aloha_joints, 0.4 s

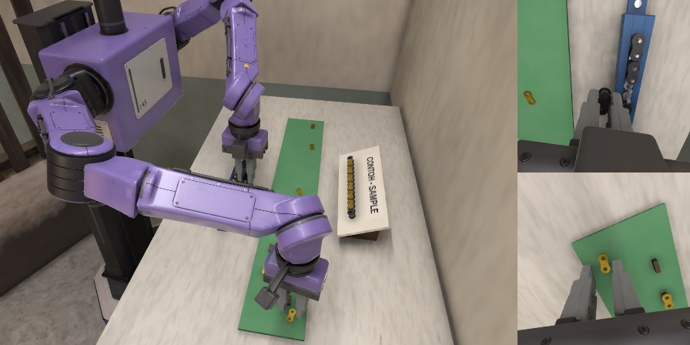R joints 103 49 63 62 -46 -95 -45, 608 -424 43, 0 0 -100, -99 12 0, 22. L joints 125 -14 58 77 -22 -77 1, 431 -138 80, 1 0 -100, -100 2 -1, 14. Torso joints 672. Base. Camera 656 -802 643, -22 75 -62, 96 28 0
[2.173, -0.252, 1.009, 1.344, -0.386, -1.340, 0.018, 0.15, 1.805, 0.861, 1.105, 1.081, -0.794, -1.666, -0.784, 0.24, 0.672, 0.000, 0.000, 0.000]

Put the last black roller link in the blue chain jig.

[2.246, -0.261, 1.004, 1.469, -0.366, -1.251, 0.156, 0.10, 1.805, 0.861, 1.105, 1.081, -0.795, -1.665, -0.785, 0.24, 0.672, 0.000, 0.000, 0.000]
